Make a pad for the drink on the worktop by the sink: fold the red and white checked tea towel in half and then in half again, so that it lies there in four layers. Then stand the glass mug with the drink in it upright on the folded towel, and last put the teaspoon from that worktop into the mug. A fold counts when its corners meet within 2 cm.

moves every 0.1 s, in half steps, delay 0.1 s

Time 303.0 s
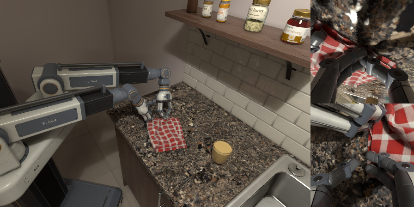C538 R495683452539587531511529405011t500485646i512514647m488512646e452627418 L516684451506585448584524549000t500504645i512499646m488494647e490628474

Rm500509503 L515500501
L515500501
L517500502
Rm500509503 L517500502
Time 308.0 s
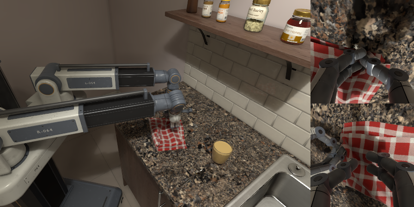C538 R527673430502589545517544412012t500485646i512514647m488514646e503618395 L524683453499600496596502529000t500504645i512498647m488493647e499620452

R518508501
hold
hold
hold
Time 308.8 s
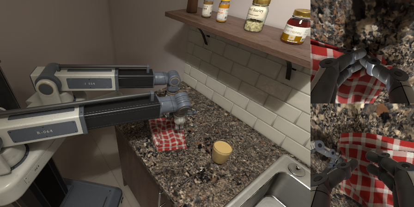C538 R530675431502589545517544412012t500485646i512514647m488514646e505619395 L523684453500600498596501528000t500504645i512498647m488493647e498621451

L496504498
Lt500492497i500506497m500506497
Lt500491496i500507497m500507497
Lt500490496i500508497m500508497
Lt500489495i500509496m500509496
Lt500488494i500510495m500510496
Lt500502498
Lt500504499
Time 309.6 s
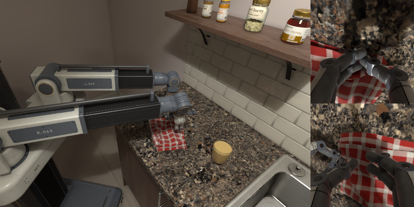C538 R530675431502589545517544412012t500485646i512514647m488514646e505619395 L523685453500600498596501528000t500504645i512499646m488494647e498622451

Lt500504499
Lt500506500m500508496
Lt500507501
Lt500508501
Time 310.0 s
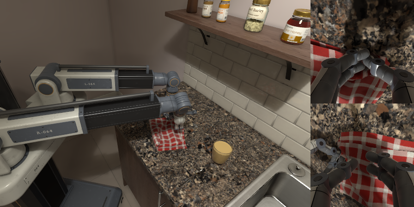C538 R530675431502589545517544412012t500485646i512514647m488514646e505619395 L523685453500600498596501528000t500511644i512504644m488499645e498622451

Lt500509501
Lt500509501
Lt500510502
hold
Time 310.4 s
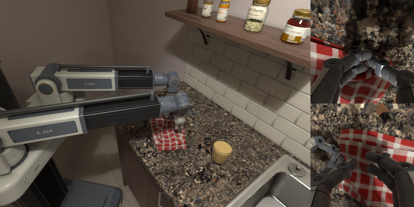C538 R530675431502589545517544412012t500485646i512514647m488514646e505619395 L523685453500600498596501528000t500518644i512507642m488503642e498622451

hold
Lt500505501
hold
Li500494502m500492503
Li500496500m500495501
Li500496500m500495501
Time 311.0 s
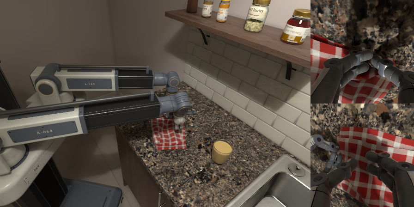C538 R530675431502589545517544412012t500485646i512514647m488514646e505619395 L523685453500600498596501528002t500523645i512506642m488501643e498622451

Li500496500m500495501
Li500495501m500494502
Li500495501m500494501
Li500494501m500494501
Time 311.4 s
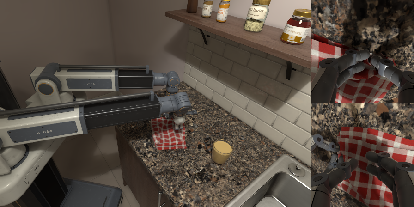C538 R530675431502589545517544412012t500485646i512514647m488514646e505619395 L523685453500600498596501528007t500523645i512501643m488495644e498622451

Li500494501m500494501
Li500494502m500493502
Li500493502m500493502
Li500493502m500493502
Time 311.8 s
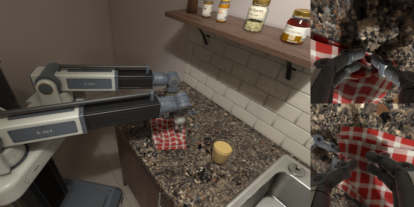C538 R530675431502589545517544412012t500485646i512514647m488514646e505619395 L523685453500600498596501528013t500523645i512495644m488490645e498622451

Li500493502m500493502
Li500493501m500494501
Li500493501
Li500494501
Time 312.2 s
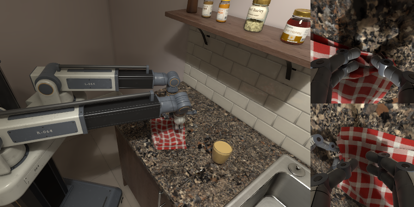C538 R530675431502589545517544412012t500485646i512514647m488514646e505619395 L523685453500600498596501528018t500523645i512488646m488487645e498622451

hold
hold
L497500501492498502500
L497500501485496503500
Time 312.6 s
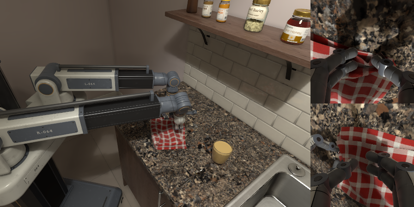C538 R530675431502589545517544412012t500485646i512514647m488514646e505619395 L523685453499600496596502528021t500523645i512484646m488485646e499622452

L498502499485496499500
L498502499489496492500
L496504498497496489500
L496504498503498490500
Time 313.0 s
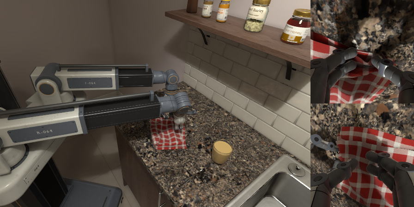C538 R530675431502589545517544412012t500485646i512514647m488514646e505619395 L523685453504599489595500531023t500524645i512484646m488483646e496622455

hold
R500498500
hold
hold
L498504499489496499500
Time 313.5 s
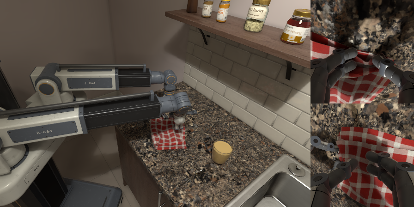C538 R530675431502589545517544412012t500485646i512514647m488514646e505619395 L523685453506599490595498531024t500525645i512484646m488483646e495622455

L497504501482494499500
L497502501487496500500
hold
hold
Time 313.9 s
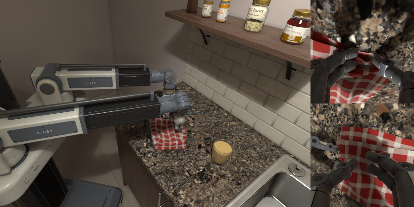C538 R530675431502589545517544412012t500485646i512514647m488514646e505619395 L523685453506598482594500534024t500525645i512485645m488483646e494623459

Lt500509500
Lt500510500
Lt500510500
Lt500510500
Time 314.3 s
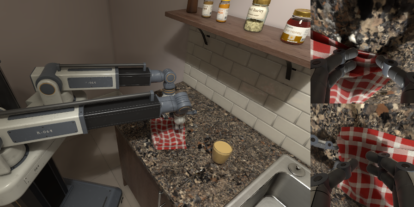C538 R530675431502589545517544412012t500485646i512514647m488514646e505619395 L523685453506598482594500534032t500533645i512485645m488483646e494623459

hold
hold
hold
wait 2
R504508514500506496500
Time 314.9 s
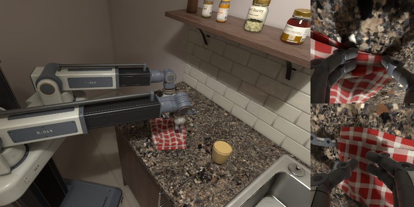C538 R530675431502589545517544412012t500485646i512514647m488514646e505619395 L523685453506598482594500534038t500540645i512485645m488483646e494623459

R508516527501510489500
R508520532502512488500
R507522529501512489500
R506520519
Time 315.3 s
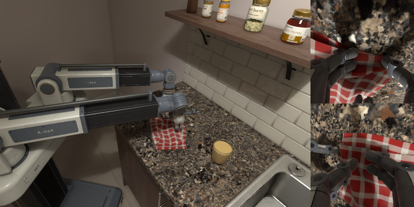C538 R532679436512588546513544411012t500485646i512514647m488514646e501623400 L522685453506598482594500534038t500540645i512485645m488483646e494623459

R501516510499502497500
R500514504
R499514502
R497508501
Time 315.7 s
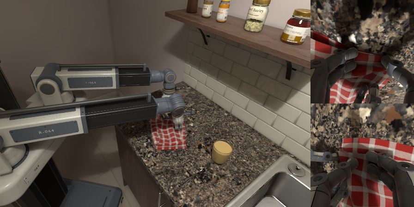C538 R533683438514588545512543411012t500485646i512514647m488514646e501627402 L522685453506598482594500534038t500540645i512485645m488483646e494623459

hold
hold
Rm500502501
hold
R500500496m500503502
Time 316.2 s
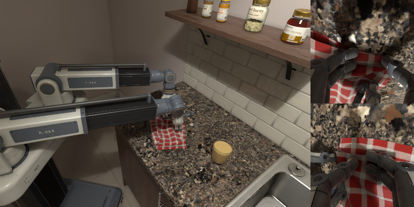C538 R533684438514588545512543411011t500485646i512514647m488512646e501627402 L522685453506598482594500534038t500540645i512486645m488483646e494623459

R501500489
R502500488m500504502
R503500486m500505502
R501500485m500506502
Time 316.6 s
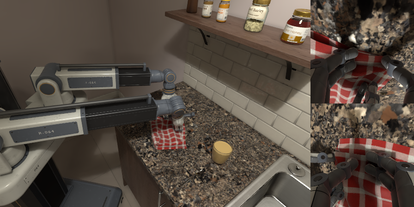C538 R534684436514588545512544411010t500485646i512514647m488511646e502627400 L522685453506598482594500534039t500540645i512486645m488483646e494623459

R501500485m500507502
R501500485
R503498486m500508503
R502498488m500509503
